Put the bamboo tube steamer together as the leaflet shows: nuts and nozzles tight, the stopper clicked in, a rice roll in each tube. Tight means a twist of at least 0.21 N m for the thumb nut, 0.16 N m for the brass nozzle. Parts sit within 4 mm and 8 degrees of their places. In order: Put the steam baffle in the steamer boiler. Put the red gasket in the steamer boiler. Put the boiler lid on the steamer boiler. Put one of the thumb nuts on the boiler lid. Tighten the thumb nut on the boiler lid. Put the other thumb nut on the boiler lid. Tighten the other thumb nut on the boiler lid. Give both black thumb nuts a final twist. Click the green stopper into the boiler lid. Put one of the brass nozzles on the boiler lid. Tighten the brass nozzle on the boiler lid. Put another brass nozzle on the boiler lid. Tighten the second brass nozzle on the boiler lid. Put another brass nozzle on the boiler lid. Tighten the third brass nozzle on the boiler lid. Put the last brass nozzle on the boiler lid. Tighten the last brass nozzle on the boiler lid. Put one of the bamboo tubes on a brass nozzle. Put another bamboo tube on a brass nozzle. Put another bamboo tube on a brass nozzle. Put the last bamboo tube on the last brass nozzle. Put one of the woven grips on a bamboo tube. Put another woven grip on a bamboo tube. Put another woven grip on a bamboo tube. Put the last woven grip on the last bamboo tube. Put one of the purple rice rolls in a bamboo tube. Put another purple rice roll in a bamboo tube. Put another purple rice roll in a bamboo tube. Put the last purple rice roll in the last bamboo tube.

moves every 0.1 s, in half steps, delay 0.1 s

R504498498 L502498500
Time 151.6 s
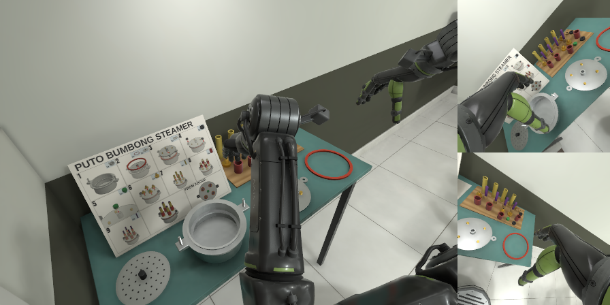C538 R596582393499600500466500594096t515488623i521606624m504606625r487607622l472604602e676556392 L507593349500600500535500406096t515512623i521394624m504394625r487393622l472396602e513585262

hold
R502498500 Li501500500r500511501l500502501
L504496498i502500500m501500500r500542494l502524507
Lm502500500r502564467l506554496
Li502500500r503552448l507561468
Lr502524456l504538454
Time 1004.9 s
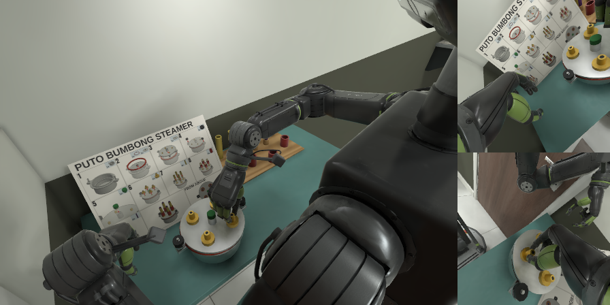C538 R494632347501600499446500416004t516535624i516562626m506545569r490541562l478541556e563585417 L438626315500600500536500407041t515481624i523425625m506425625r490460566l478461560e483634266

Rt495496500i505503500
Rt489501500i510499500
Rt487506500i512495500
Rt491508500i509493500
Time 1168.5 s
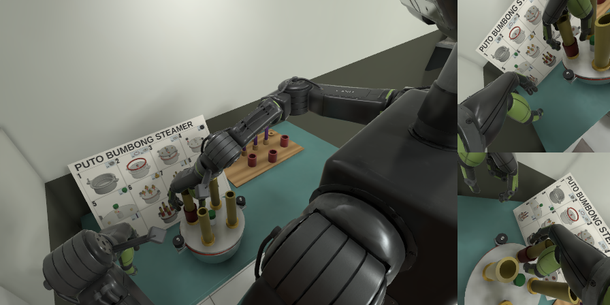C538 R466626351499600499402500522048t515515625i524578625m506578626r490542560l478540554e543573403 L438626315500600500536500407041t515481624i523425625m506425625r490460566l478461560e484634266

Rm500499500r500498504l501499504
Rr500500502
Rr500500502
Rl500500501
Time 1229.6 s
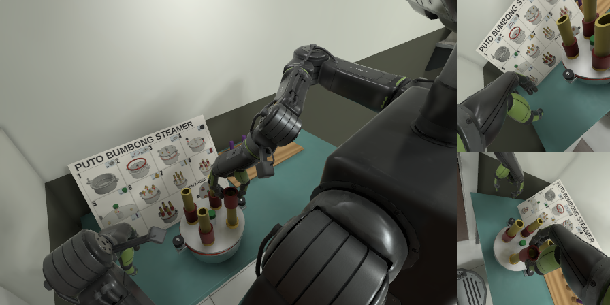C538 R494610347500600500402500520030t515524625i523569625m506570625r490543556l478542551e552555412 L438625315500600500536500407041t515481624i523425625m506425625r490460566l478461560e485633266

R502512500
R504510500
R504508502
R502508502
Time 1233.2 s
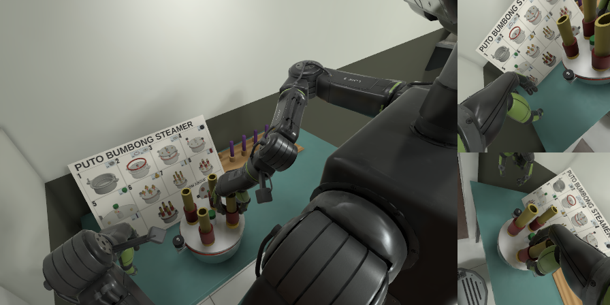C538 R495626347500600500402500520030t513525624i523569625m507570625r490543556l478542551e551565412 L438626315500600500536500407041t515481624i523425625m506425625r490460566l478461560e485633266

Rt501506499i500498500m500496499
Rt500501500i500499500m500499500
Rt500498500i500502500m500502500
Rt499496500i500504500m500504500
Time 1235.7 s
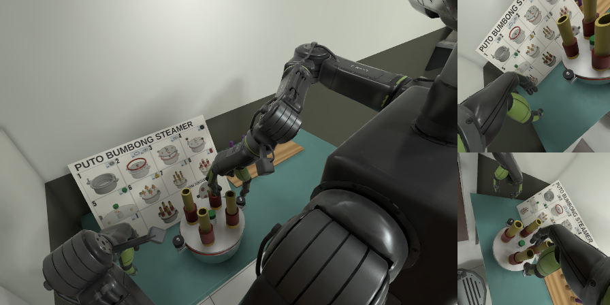C538 R494607347500600500402500520047t515516624i524577625m506578625r490540566l479539559e552554412 L438626315500600500536500407041t515481624i523425625m506425625r490460566l478461560e485633266

R510464536500502500500t501502500i500499500m500499500
R513480559500506500500t501507500i500497500m500496499r500500498l500500498e550488532
R514494577500506500500t500501500i500499500m500499500r499500500l501500500
R516500585500506500500i500499500m500499500r500500501l500500501
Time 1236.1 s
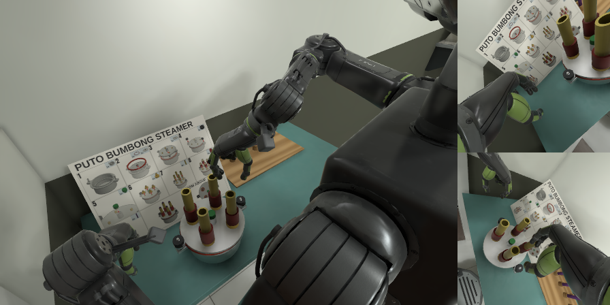C538 R496601357500600500403500522041t515520624i524576625m506576625r490540565l479539558e559550416 L438626315500600500536500407041t515481624i523425625m506425625r490460566l478461560e485633266

R516500585498506500500t500498500r500500501
R516502583500508500500i500499500m500499500
R514502579500508500500t500502500
R514504579500506500500t500506500i500497500m500497500r500500498l501500498
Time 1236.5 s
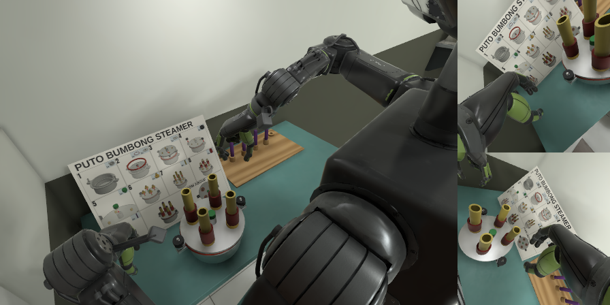C538 R499602375500600499404500527043t515518624i524575625m506576625r490540566l478539560e574553425 L438625315500600500536500407041t515481624i523425625m506425625r490460566l478461560e484634266

R510510580500506500500t500501500i500500501m500499500r500499500l501500500e557510519
R506520582500506500500t500504500i500498500m500497500r500500499l500500499
R500528582500506500500t500501500i500499500m500499500r500500501l500500501
R498532582500506500500t500505499i500497499m500497499r500501499l500500499
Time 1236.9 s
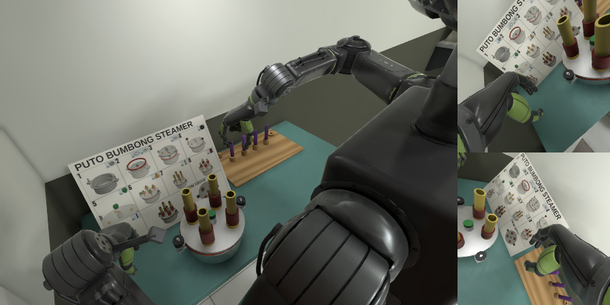C538 R500605393500600499405500531037t515522624i524574626m506573625r490540565l479539559e586556429 L438625315500600500536500407041t515481624i523425625m506425625r490460566l478461560e485633266

R496530580500508502500t500501500i500499500m500499500r500500501l500500501
R496530578502508502500t500504500i500497500m500498500r500500499l500500499
R498532576502506500500t500498500i500501500m500501500r500500501l500500501
R496530576500506500500t500504500i500498500m500498500r500500499l500500499
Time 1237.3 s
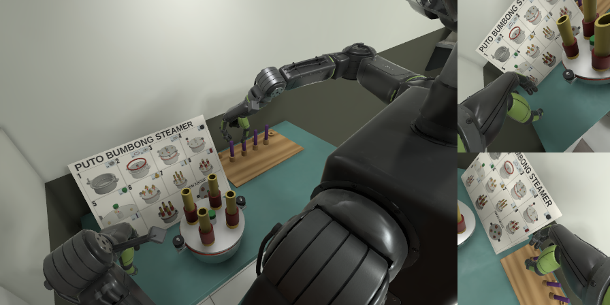C538 R499612410500600499407500536031t515525624i524571625m506571625r490540565l479539559e593561430 L438625315500600500536500407041t515481624i523425625m506425625r490460566l478461560e485633266

R494530578500506502500t499500500i500499500m500500501r500500501l500500501e510512502
R492532576500506502500t500505500i500497500m500498500r500500499l500500499
R491534570502506500500t500498500i500499500m500499500r500500501l500500501
R489532559
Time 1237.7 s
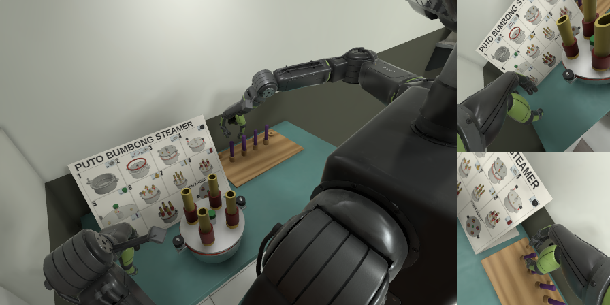C538 R497620427500600499408500540028t515527624i524569625m506570625r490540565l478539559e595564430 L438625315500600500536500407041t515481624i523425625m506425625r490460566l478461560e485633266

R490528549
R492526538
R495524530
R499520518
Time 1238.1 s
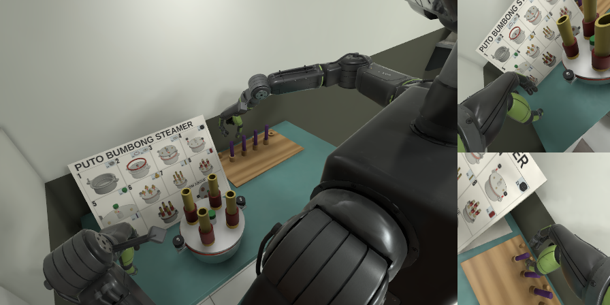C538 R494626437500600499409501541030t515524624i524569625m506570625r490540566l478539560e593568430 L438625315500600500536500407041t515481624i523425625m506425625r490460566l478461560e485633266

R500514508500500502500
R500514502
R500512500
R500508500
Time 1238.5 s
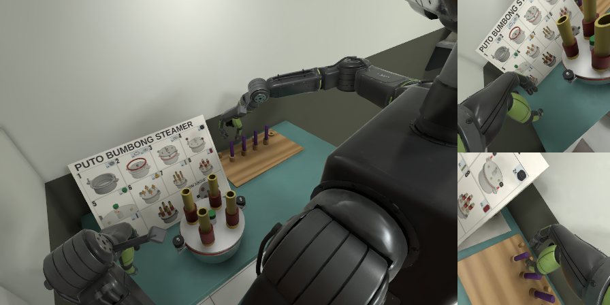C538 R494630439500600499409500541030t515524624i524569625m506570625r490540566l478539560e592570430 L438625315500600500536500407041t515481624i523425625m506425625r490460566l478461560e485633266

R502506500
hold
hold
hold
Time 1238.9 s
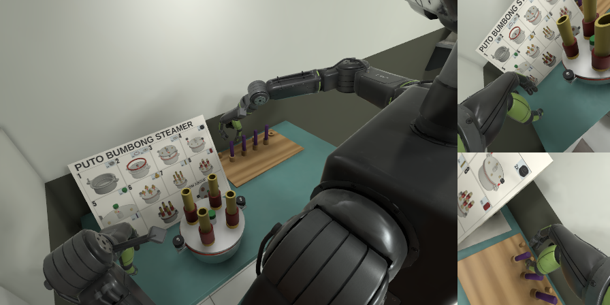C538 R494632439499600499409500541030t515524624i524569625m506570625r490540566l478539560e592571430 L438625315500600500536500407041t515481624i523425625m506425625r490460566l478461560e485633266

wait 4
R504502498
R504508498
R504514498
R504516498
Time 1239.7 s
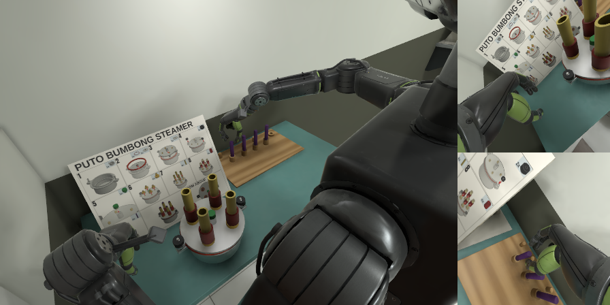C538 R494633439499600499409500541030t515524624i524569625m506570625r490540566l478539560e592572430 L438625315500600500536500407041t515481624i523425625m506425625r490460566l478461560e485633266

R504514498
R502512498
R502510500e494498500
R502506500
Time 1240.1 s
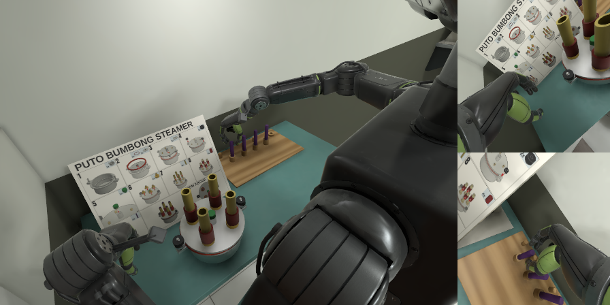C538 R494637439499600499409500541030t515524624i524569625m506570625r490540566l478539560e592574429 L438625315500600500536500407041t515481624i523425625m506425625r490460566l478461560e485633266

R502500500
hold
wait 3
Rt500504500i500496500m500496500
hold
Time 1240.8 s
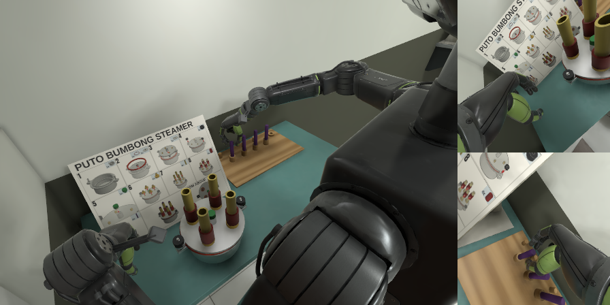C538 R494637439499600499409500541030t515524624i524569625m506570625r490540566l478539560e592573430 L438625315500600500536500407041t515481624i523425625m506425625r490460566l478461560e484634266

Ri500495500m500495500
Rt500503500i500495500m500495500
Rt500503500i500495500m500495500
Ri500495500m500495500
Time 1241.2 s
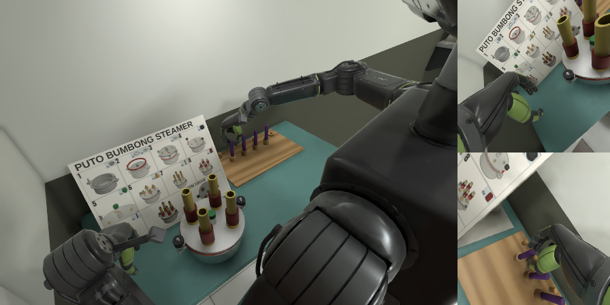C538 R494637439499600499409500541021t515528624i524564625m506564625r490540566l478539560e592573430 L438625315500600500536500407041t515481624i523425625m506425625r490460566l478461560e484634266

Rt500503500i500495500m500495500
Rt500503500i500495500m500495500
Rt500503500i500495500m500495500
Rt500499500i500495500m500495500
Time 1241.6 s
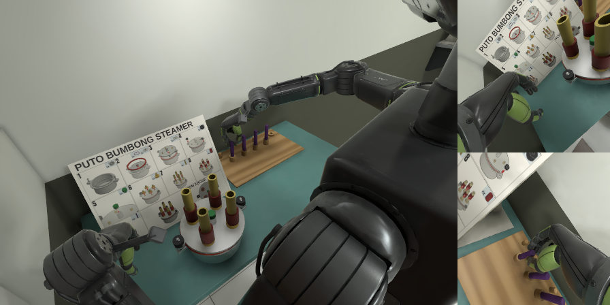C538 R494637439499600499409500541012t515531624i524558625m506558625r490540566l478539560e592573430 L438625315500600500536500407041t515481624i523425625m506425625r490460566l478461560e484634266

Rt500502499i500499499m500499499
Rt500507499i499499499m500499499r500500498l501500498
Rt501508498r500500497l501500497
Ri499498499m500498499
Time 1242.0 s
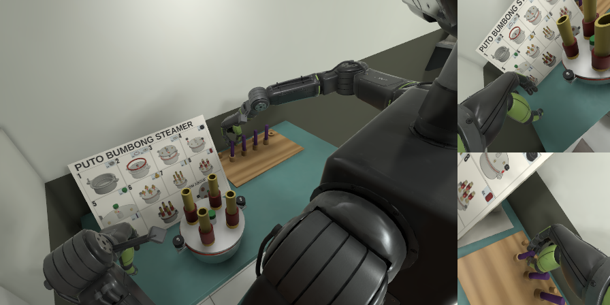C538 R494637439499600499409500541010t515531624i524556625m506556625r490540566l479539560e592573430 L438625315500600500536500407041t515481624i523425625m506425625r490460566l478461560e484634266

Ri499496499m500497499r500500497l500500497
Rr500500497
Rl500500498
hold
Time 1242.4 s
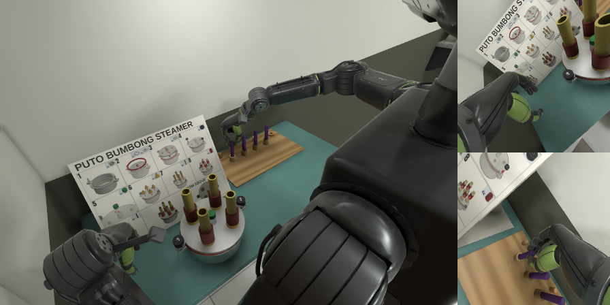C538 R494637439499600499409500541008t515533624i523556625m506556625r490540562l479539556e592573430 L438625315500600500536500407041t515481624i523425625m506425625r490460566l478461560e484634266

Rt500505499i500497499r500501498l500501499
R502492498
R502486498
R502480498
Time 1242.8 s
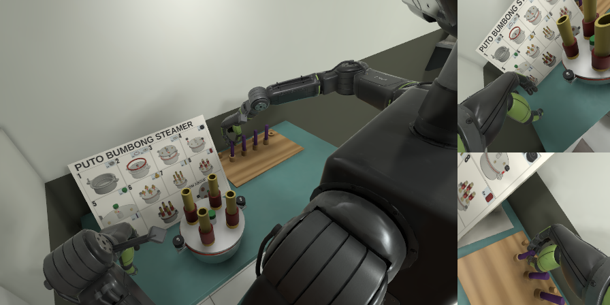C538 R494636439499600499409500541008t515533624i524556625m506556625r490541560l479540554e592573430 L438625315500600500536500407041t515481624i523425625m506425625r490460566l478461560e484634266

R502476500
R502472500
R502472500
R502472498
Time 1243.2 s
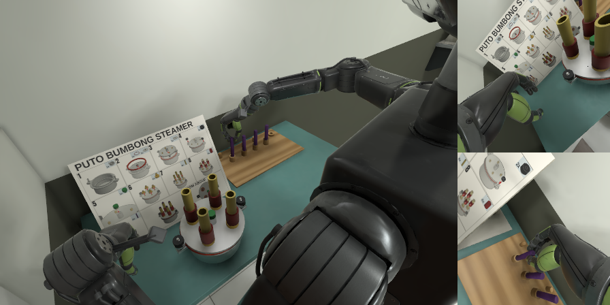C538 R494632439499600499409500541008t515533624i524556625m506556625r490541559l479540554e592571430 L438625315500600500536500407041t515481624i523425625m506425625r490460566l478461560e484634266

R504470496
R504462494
R506452490
R507444484
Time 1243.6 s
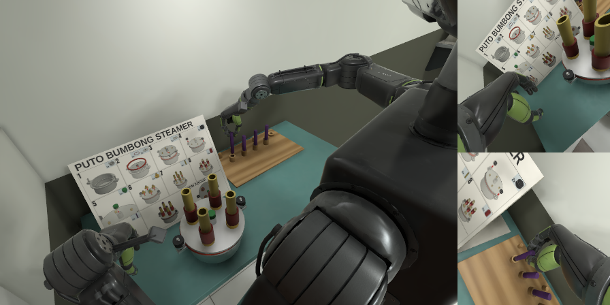C538 R494625438499600499409500541008t515533624i524556625m506556625r490541559l479540554e593568430 L438625315500600500536500407041t515481624i523425625m506425625r490460566l478461560e484634266

R507438480
R505438474e500466500
R504440468
R500446454500498498500
